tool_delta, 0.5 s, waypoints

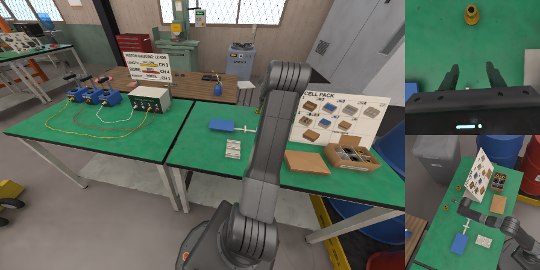R 408 481 768, 7 93 36, 99 -1 -17, 53. Base. Camera 602, 0 68 73, 100 0 0

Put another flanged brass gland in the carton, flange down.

R611505584492520517500 B500500500
